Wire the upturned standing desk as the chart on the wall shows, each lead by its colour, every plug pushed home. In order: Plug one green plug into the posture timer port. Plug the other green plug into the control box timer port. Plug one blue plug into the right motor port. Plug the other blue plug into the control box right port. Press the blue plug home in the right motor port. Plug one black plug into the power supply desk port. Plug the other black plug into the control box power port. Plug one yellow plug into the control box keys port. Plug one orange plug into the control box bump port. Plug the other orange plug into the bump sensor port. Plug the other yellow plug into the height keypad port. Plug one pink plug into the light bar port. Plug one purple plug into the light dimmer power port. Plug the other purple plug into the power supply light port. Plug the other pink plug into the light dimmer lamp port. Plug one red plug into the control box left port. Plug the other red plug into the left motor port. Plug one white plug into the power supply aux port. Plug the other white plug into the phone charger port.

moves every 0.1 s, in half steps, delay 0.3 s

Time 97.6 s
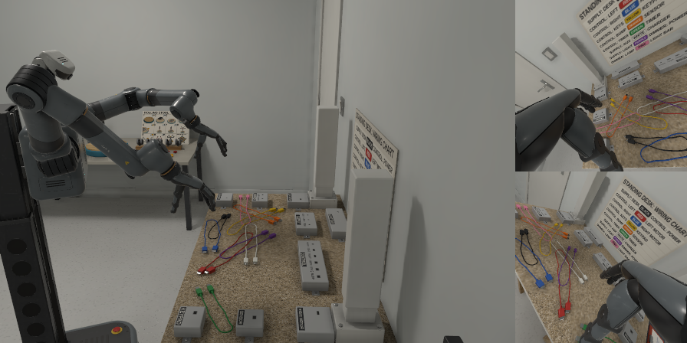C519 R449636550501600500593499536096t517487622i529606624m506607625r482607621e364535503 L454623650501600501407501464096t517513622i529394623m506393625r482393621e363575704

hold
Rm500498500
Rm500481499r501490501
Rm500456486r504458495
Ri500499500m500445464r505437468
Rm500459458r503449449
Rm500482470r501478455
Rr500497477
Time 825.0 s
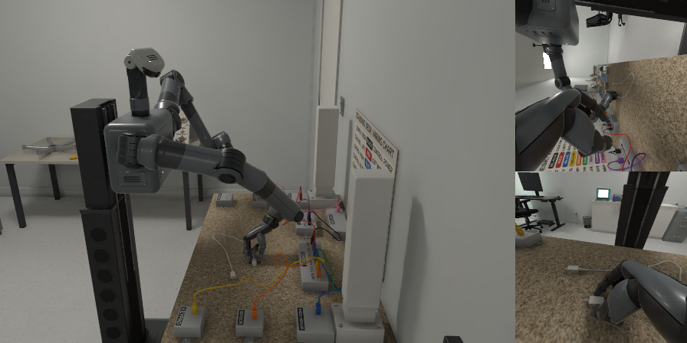C519 R498697568500585447401508512005t517530623i525559626m506544575r487540567e481601546 L478658680567563461532522592014t517475624i525432625m506457575r487460567e405560722

Rm500500497r500500497
Rt503519494i498483493m500500497r500500497
Rm500500497r500500497
R500500500m500500497r500500497e502494506
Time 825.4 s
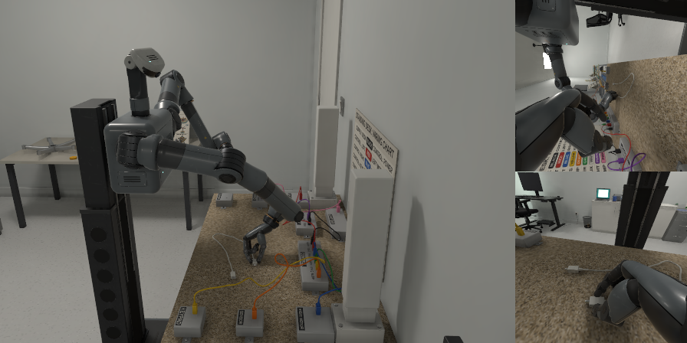C519 R498697568500585447401508512002t516532623i524557624m506544572r487540564e481601546 L478658680567564461532522592014t517475624i525432625m506457575r487460567e405560722

R500486500
R499470503t505518494i499482492m500500497r500501497
R500452504t505512497i499487495m500500497
R500438506502498499500t505507498i499492497m500500497r500501498
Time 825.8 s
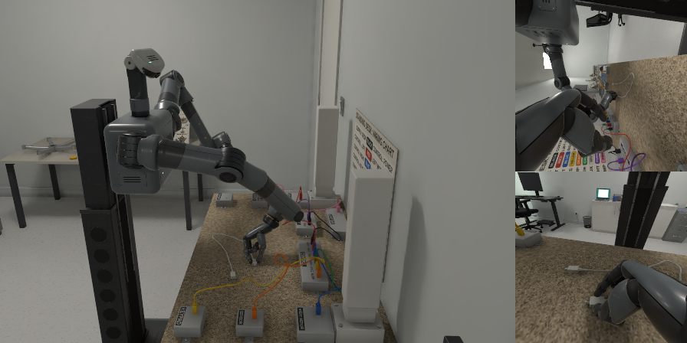C519 R498697568500585447401508512001t515533623i524558625m506544568r487541560e481600547 L478658680567564461532522592014t517475624i525432625m506457575r487460567e405560722

R501426513508496499500m500500497r500501498
R499418515513496499500i499491497m500501498
R501418519518494497500t503511497i499489496r500501499
R502422523524492495500t503513496i499487495
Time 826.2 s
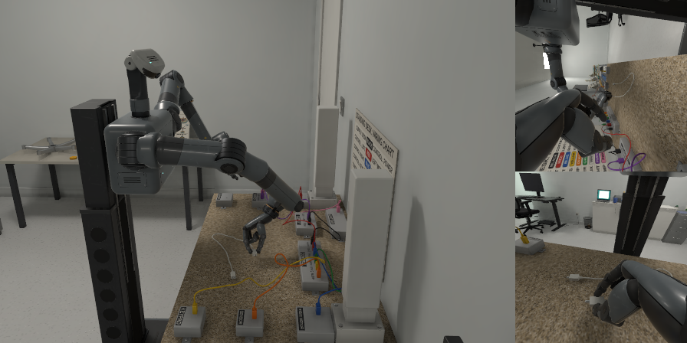C519 R498686570502586449401508511003t516532623i524558625m506544565r487542558e482592545 L478658680567563461532522592014t517475624i525432625m506457575r487460567e404560722

R501428525528490496500t503515496i499485494
R501432525530488495500t503517495i499483493
R501436525529486493500t503515496i499485494
R499442526531486490500t503513496i499487495
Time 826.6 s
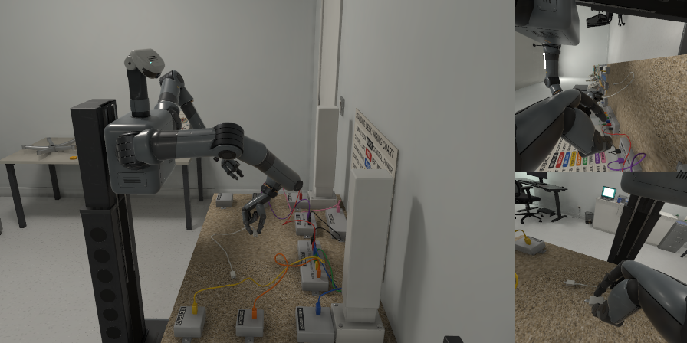C519 R499669575507593463401510507003t517532623i524558625m506545563r486543556e480578537 L478658680567563461532522592014t517475624i525432625m506457575r487460567e404560722

R499446526531486490500t503511497i499489496
R502448527531484490500t503509498i499491497
R502452527530484488500t503508498e481474469
R501458525527484487500i499491497
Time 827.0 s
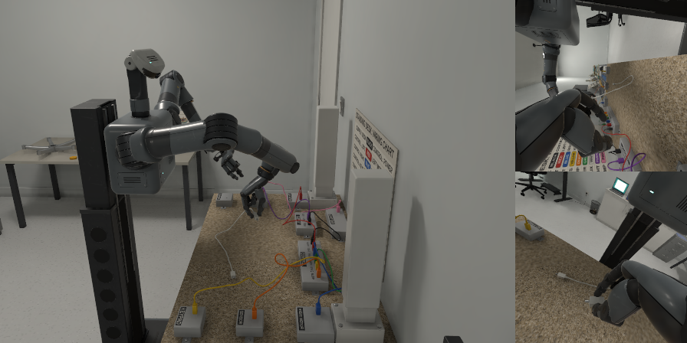C519 R499656581516598486401516499003t516532623i524558625m506545563r486543556e477569528 L478658680567563461532522592014t517475624i525432625m506457575r487460567e404560722

R501460525527484487500
R501462525529484487500
R499462526528484485500t503510497i499489496
R499462524527482485500t503509497i499490496
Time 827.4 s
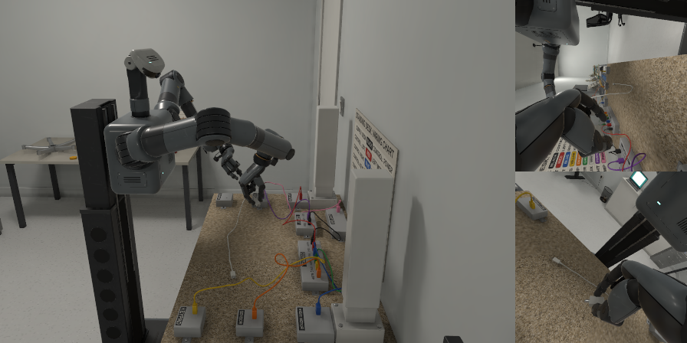C519 R500646588525596509404526492003t517532623i524558625m506545563r486543556e473564521 L478658680567563461532522592014t517475624i525432625m506457575r487460567e404560722

R501464525526482484500
R504466526526484484500
R504466526525484482500t502509498i499492497
R501468525525482482500
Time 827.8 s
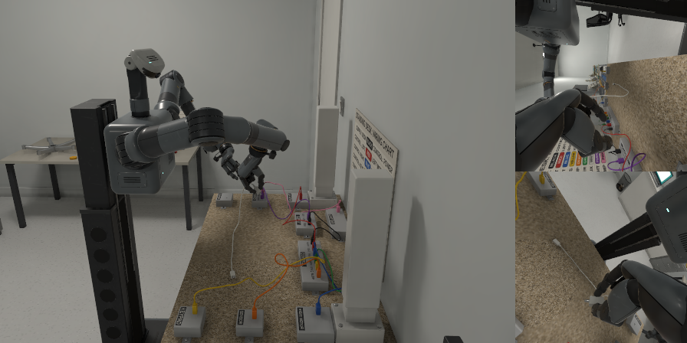C519 R501638594533589532409539486003t517531623i524558625m506545563r486543556e469562514 L478658680567563461532522592014t517475624i525432625m506457575r487460567e404560722

R500470523525482482500
R500470523524482480500i499491497
R501470525524482478500
R501470525522484479500
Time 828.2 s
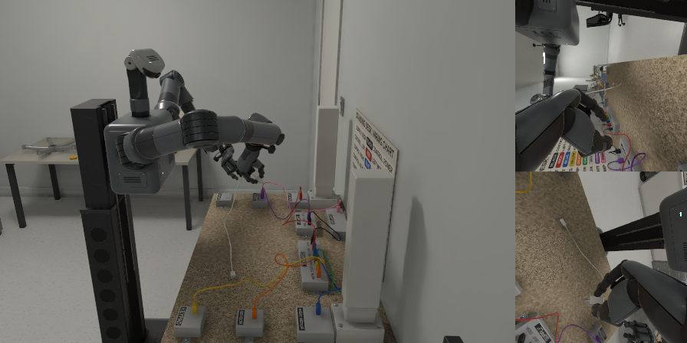C519 R502631600539578549416552484004t517531623i524558625m506545563r486543556e465562509 L478658680567563461532522592014t517475624i525432625m506457575r487460567e404560722

R501470525522484479500
R502470527521482477500i499491497
R504470526521484477500
R504470526521484477500e491506488
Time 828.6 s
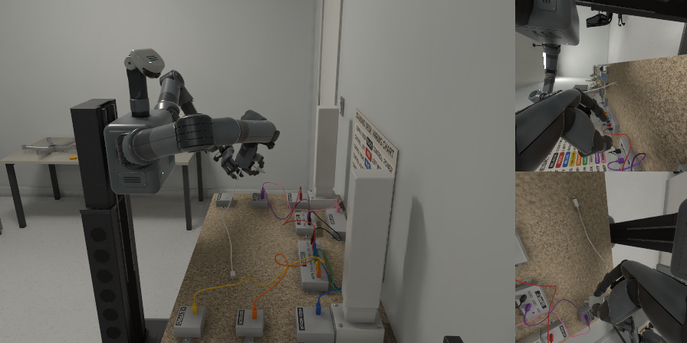C519 R503623607543559568429569484003t517532623i524558625m506545563r486543556e463564504 L478658680567563461532522592014t517475624i525432625m506457575r487460567e404560722

R504470528520484475500
R502472527520484475500
R504470526520484475500
R504470526520486475500
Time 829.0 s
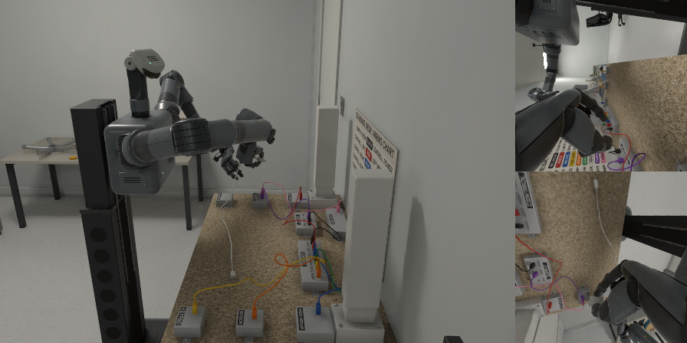C519 R504617613542543580443581487003t517532623i524558625m506545563r486543556e461566502 L478658680567564461532522592014t517475624i525432625m506457575r487460567e404560722

R504468528520486473500
R504466528519486471500
R503466531517486472500
R504464533517486472500
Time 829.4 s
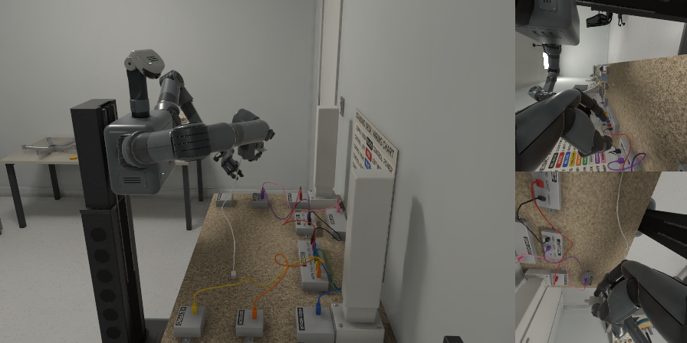C519 R505609620538520590462593495003t517532623i525558625m506545563r486543556e461569500 L478658680567564461532522592014t517475624i525432625m506457575r487460567e404560722

R506462532517486472500
R506458532517486472500
R507454534517488472500
R505448535517488472500
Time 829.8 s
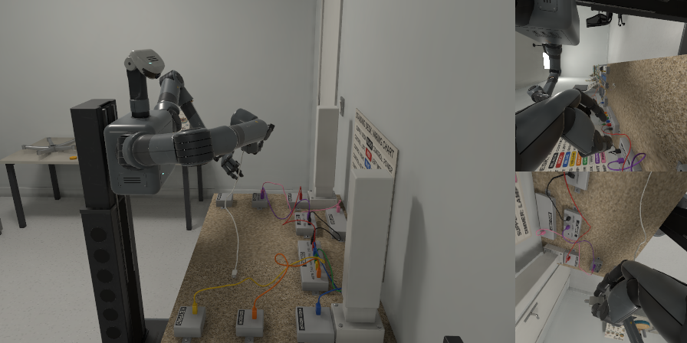C519 R506600628531501595483598504003t517532623i525558625m506545563r486543556e462572500 L478658680567563461532522592014t517475624i525432625m506457575r487460567e404560722

R504440537515490473500
R504434537514490475500
R505428536512492480500e516490526
R506426532509496486500
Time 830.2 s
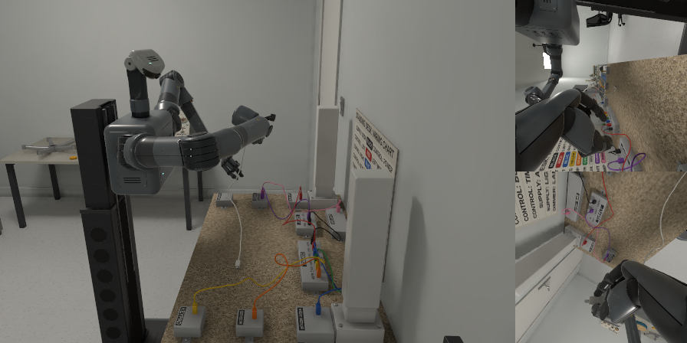C519 R507589635520484597503599515003t517532623i525558625m506545563r486543556e465576503 L478658680567564461532522592014t517475624i525432625m506457575r487460567e404560722

R504424528505498492500
R505424524
R503420520
R505420518
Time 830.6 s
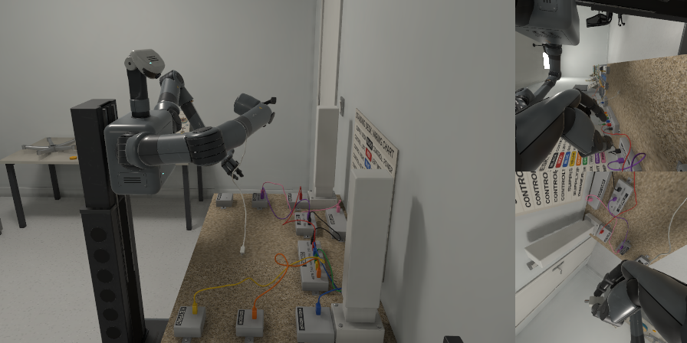C519 R508573643512475596515596523003t517532623i525558625m506545563r486543556e469574508 L478658680567564461532522592014t517475624i525432625m506457575r487460567e404560722

R503418514
R501418513
R499420509
R500422504
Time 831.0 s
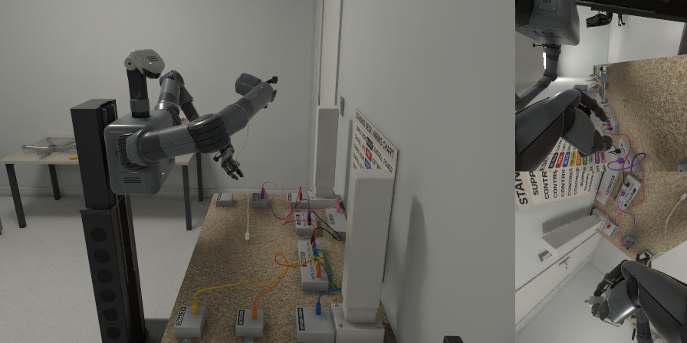C519 R509558647512475596516596523003t517532623i525558625m506545563r486543556e470567515 L478658680567564461532522592014t517475624i525432625m506457575r487460567e404560722

R501430502
R500436500
R499442498
R497448499
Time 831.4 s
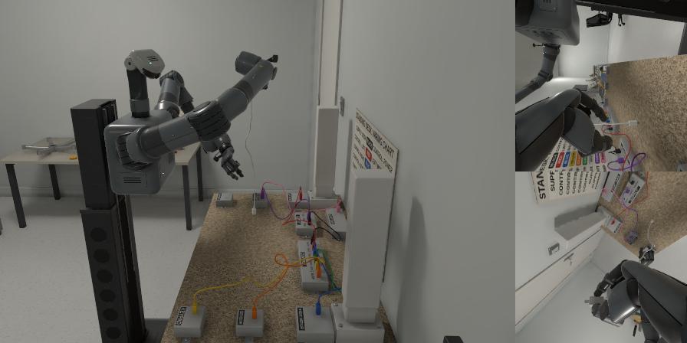C519 R509539649512475596516596523003t517532623i525558625m506545563r486543556e470560520 L478658680567563461532522592014t517475624i525432625m506457575r487460567e404560722

R497454499e491474510
R497462499
R499468496
R499474498
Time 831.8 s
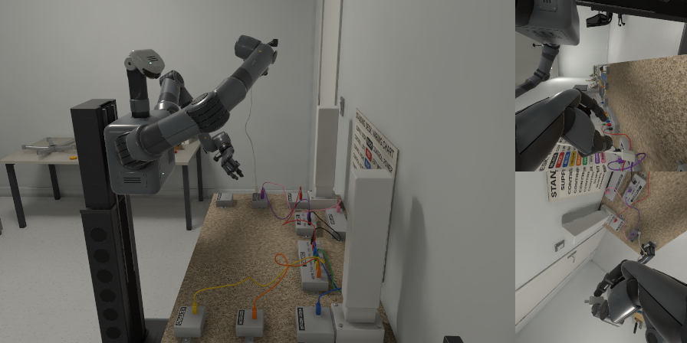C519 R508527649512475596516596523003t517532623i525558625m506545563r486543556e469555524 L478658680567564461532522592014t517475624i525432625m506457575r487460567e404560722

R502478499
R502484499
hold
hold
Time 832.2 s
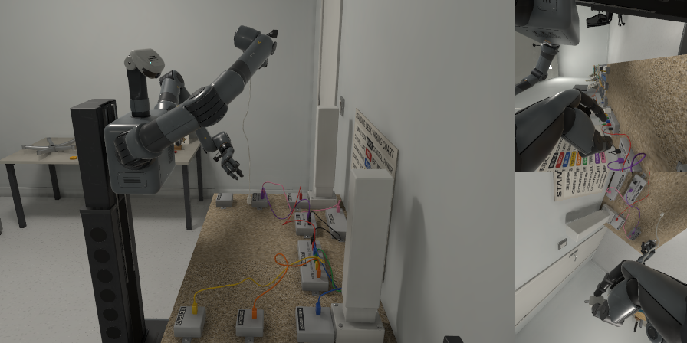C519 R508520648512475596516596523003t517532623i525558625m506545563r486543556e468551525 L478658680567564461532522592014t517475624i525432625m506457575r487460567e404560722

hold
hold
hold
hold
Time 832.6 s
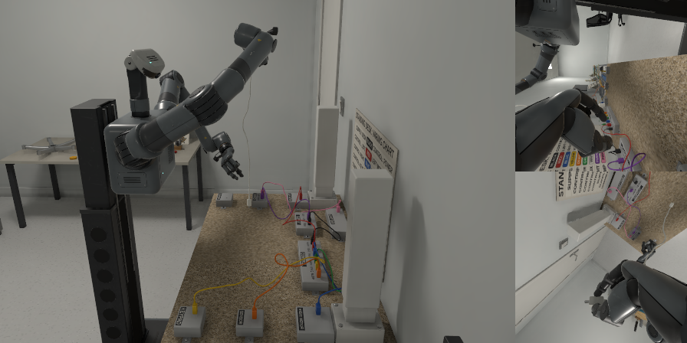C519 R508519648512475596516596523003t517532623i525558625m506545563r486543556e468550526 L478658680567563461532522592014t517475624i525432625m506457575r487460567e404560722

hold
hold
hold
hold
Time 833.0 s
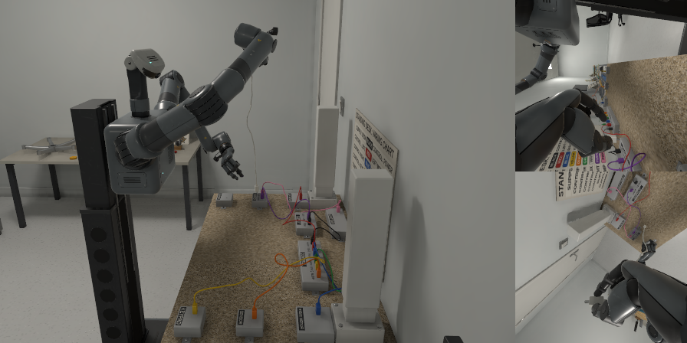C519 R509519648512475596516596523003t517532623i525558625m506545563r486543556e468550526 L478658680567564461532522592014t517475624i525432625m506457575r487460567e404560722

hold
hold
hold
hold
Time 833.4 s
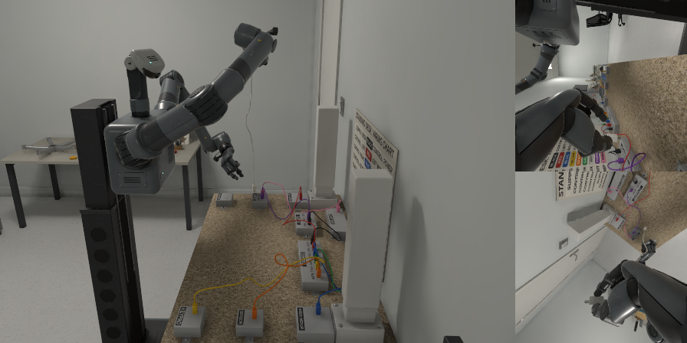C519 R509519648512475596516596523003t517532623i525558625m506545563r486543556e468550526 L478658680567564461532522592014t517475624i525432625m506457575r487460567e404560722

hold
hold
hold
hold
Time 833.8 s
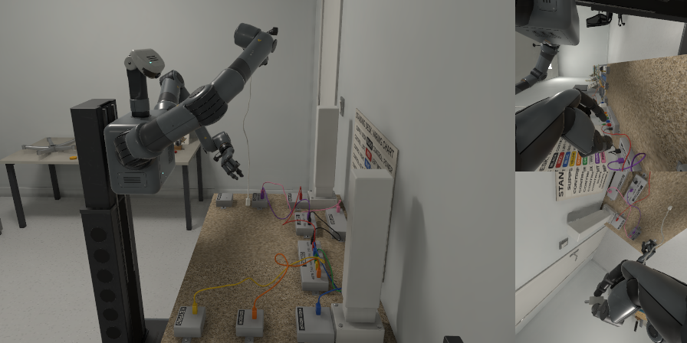C519 R509519648512475596516596523003t517532623i525558625m506545563r486543556e468550526 L478658680567564461532522592014t517475624i525432625m506457575r487460567e404560722

hold
hold
hold
Rt503508498
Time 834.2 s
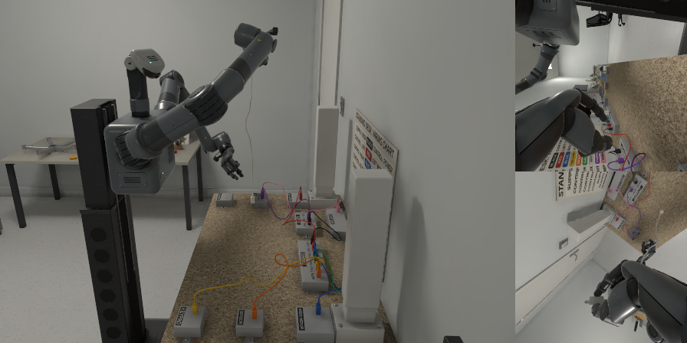C519 R509519648512475596516596523003t517532623i525558625m506545563r486543556e468550526 L478658680567564461532522592014t517475624i525432625m506457575r487460567e404560722

hold
hold
hold
hold
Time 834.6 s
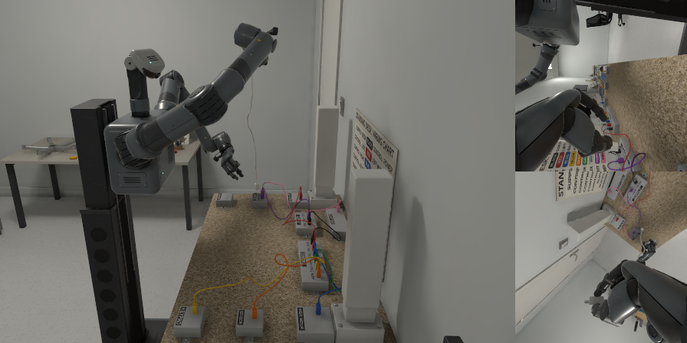C519 R509519648512475596516596523003t517532623i525558625m506545563r486543556e468550526 L478658680567564461532522592014t517475624i525432625m506457575r487460567e404560722

hold
R500500500
hold
hold
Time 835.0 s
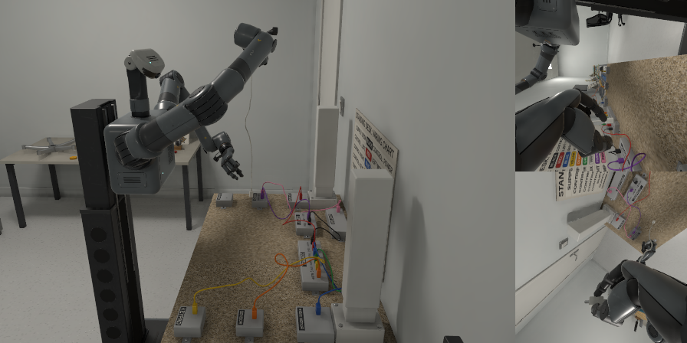C519 R508519648512475596516596523004t517531623i524558625m506545563r486543556e468550526 L478658680567563461532522592014t517475624i525432625m506457575r487460567e404560722

hold
hold
hold
hold
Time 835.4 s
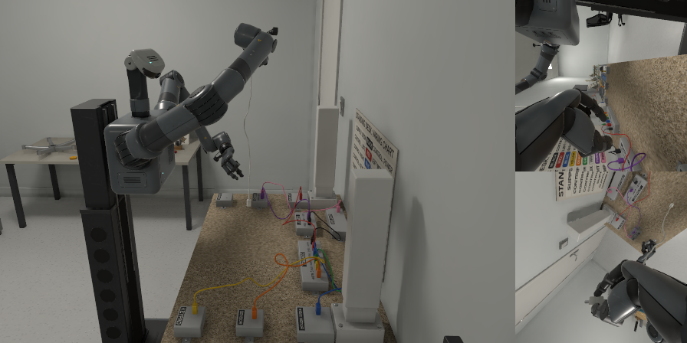C519 R509519648512475596516596523004t517531623i524558625m506545563r486543556e468550526 L478658680567564461532522592014t517475624i525432625m506457575r487460567e404560722

hold
hold
hold
hold
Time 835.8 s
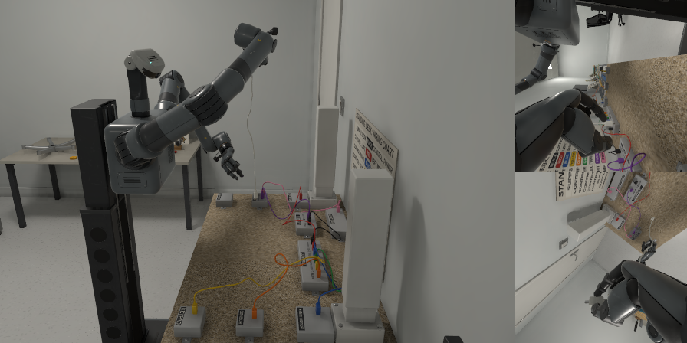C519 R509519648512475596516596523004t517531623i524558625m506545563r486543556e468550526 L478658680567564461532522592014t517475624i525432625m506457575r487460567e404560722

hold
hold
hold
hold
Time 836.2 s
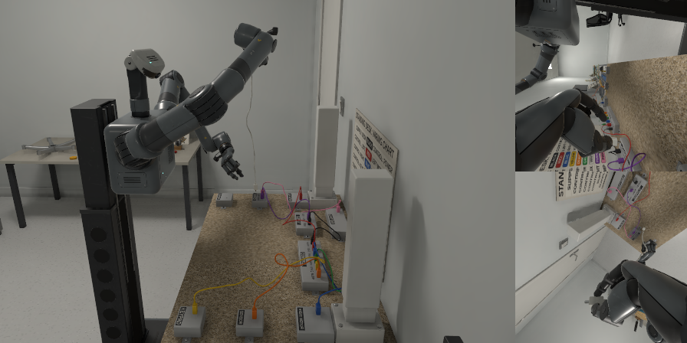C519 R508519648512475596516596523004t517531623i524558625m506545563r486543556e468550526 L478658680567564461532522592014t517475624i525432625m506457575r487460567e404560722

hold
hold
hold
hold
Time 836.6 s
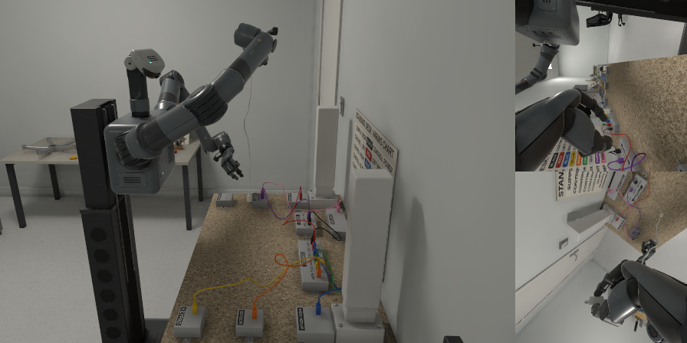C519 R508519648512475596516596523004t517531623i524558625m506545563r486543556e468550526 L478658680567564461532522592014t517475624i525432625m506457575r487460567e404560722

hold
hold
hold
hold
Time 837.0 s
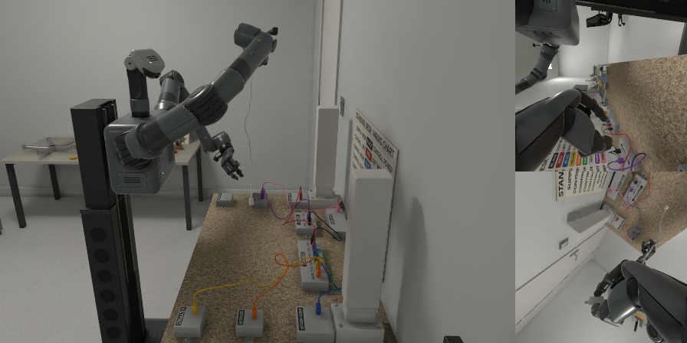C519 R508519648512475596516596523004t517531623i524558625m506545563r486543556e468550526 L478658680567564461532522592014t517475624i525432625m506457575r487460567e404560722

hold
hold
hold
hold
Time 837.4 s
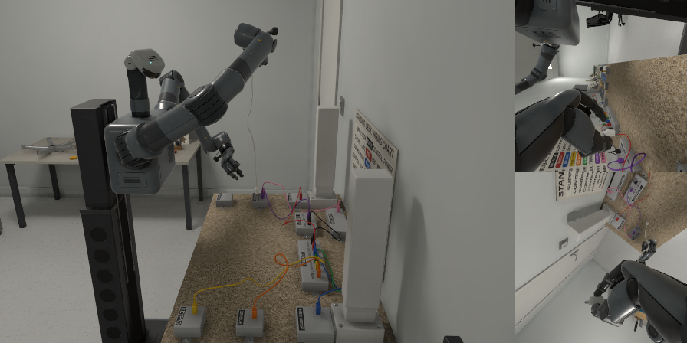C519 R509519648512475596516596523004t517531623i524558625m506545563r486543556e468550526 L478658680567564461532522592014t517475624i525432625m506457575r487460567e404560722

hold
hold
hold
hold
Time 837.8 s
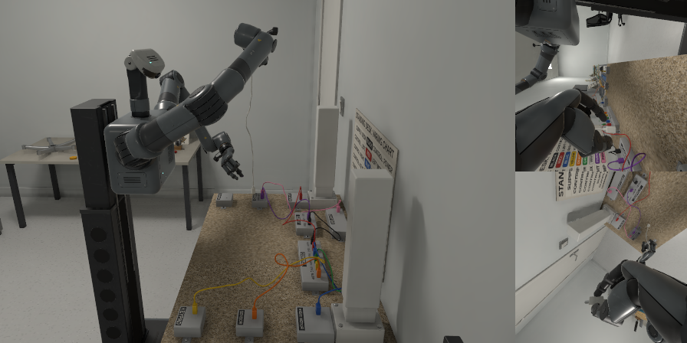C519 R508519648512475596516596523004t517531623i524558625m506545563r486543556e468550526 L478658680567564461532522592014t517475624i525432625m506457575r487460567e404560722

hold
hold
hold
hold
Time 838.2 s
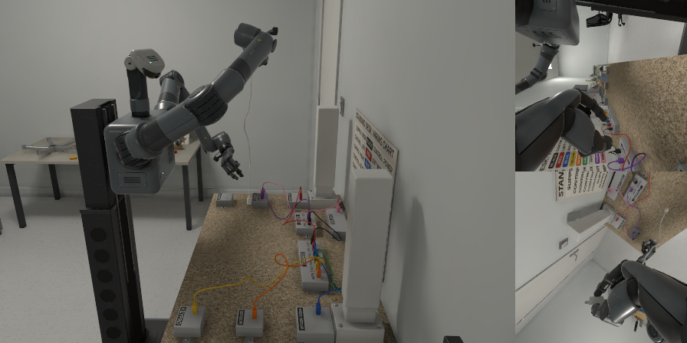C519 R508519648512475596516596523004t517531623i524558625m506545563r486543556e468550526 L478658680567564461532522592014t517475624i525432625m506457575r487460567e404560722

hold
hold
hold
hold
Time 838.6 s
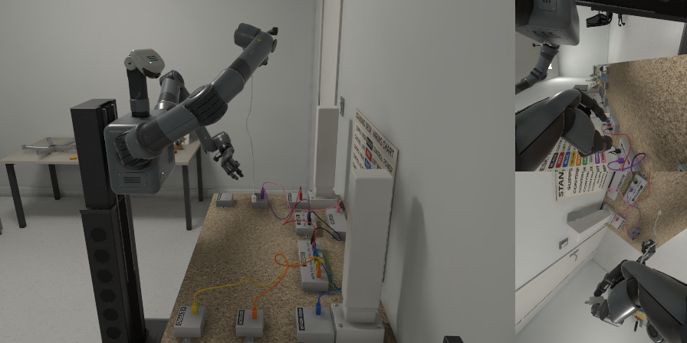C519 R508519648512475596516596523004t517531623i524558625m506545563r486543556e468550526 L478658680567564461532522592014t517475624i525432625m506457575r487460567e404560722

hold
hold
hold
hold
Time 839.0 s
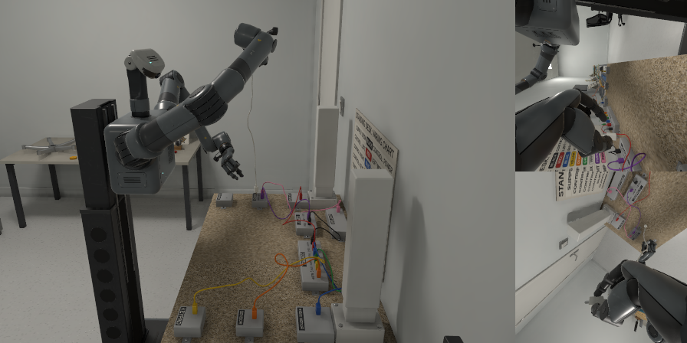C519 R509519648512475596516596523004t517531623i524558625m506545563r486543556e468550526 L478658680567564461532522592014t517475624i525432625m506457575r487460567e404560722

hold
hold
hold
hold
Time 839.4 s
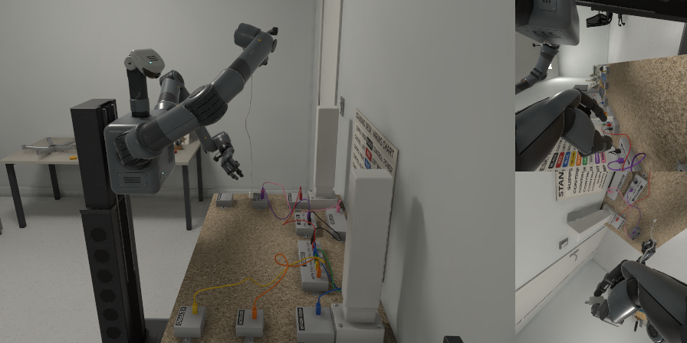C519 R508519648512475596516596523004t517531623i524558625m506545563r486543556e468550526 L478658680567564461532522592014t517475624i525432625m506457575r487460567e404560722

hold
hold
hold
hold
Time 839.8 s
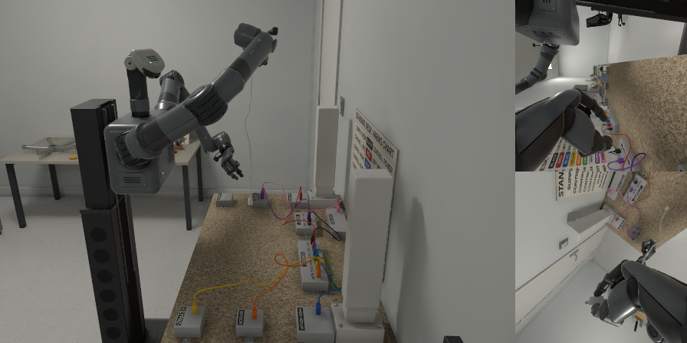C519 R508519648512475596516596523004t517531623i524558625m506545563r486543556e468550526 L478658680567564461532522592014t517475624i525432625m506457575r487460567e404560722

hold
hold
hold
hold
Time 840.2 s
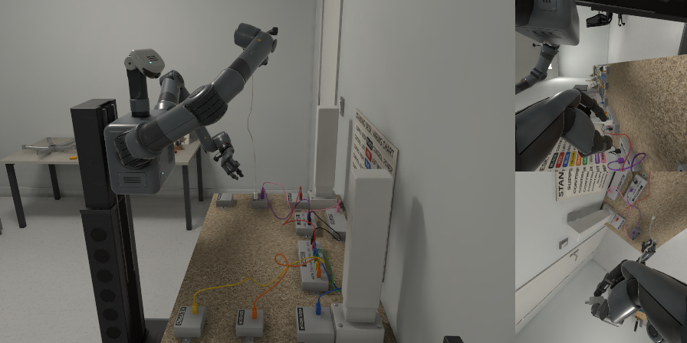C519 R508519648512475596516596523004t517531623i524558625m506545563r486543556e468550526 L478658680567564461532522592014t517475624i525432625m506457575r487460567e404560722

hold
hold
Rt501508498
hold
